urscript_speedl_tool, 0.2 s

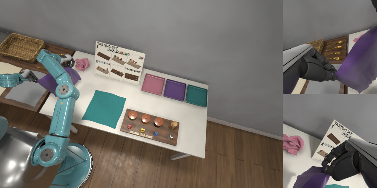R -426 946 686, 0 100 0, 67 0 75, 0, tips 16 44 122, 26 53 125, 4 52 123. L -613 946 553, 20 98 8, 34 0 -94, 0, tips 12 -42 125, 22 -47 125, 4 -49 126. Base. Camera 2051, 9 89 46, 100 -10 0

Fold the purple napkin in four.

speedl(in_tool([-0.014, -0.005, 0.033, 0.00, 0.00, 0.00]), a=5) # right
rq_move(255) # right
set_thumb([0.000, 0.000, 0.000]) # right
set_index([0.000, 0.000, 0.000]) # right
set_middle([0.000, 0.000, 0.000]) # right
speedl(in_tool([-0.004, 0.015, 0.032, 0.00, 0.00, 0.00]), a=5) # left
rq_move(255) # left
set_thumb([0.000, 0.000, 0.000]) # left
set_index([0.000, 0.000, 0.000]) # left
set_middle([0.000, 0.000, 0.000]) # left
set_base([0.000, 0.000, 0.00])
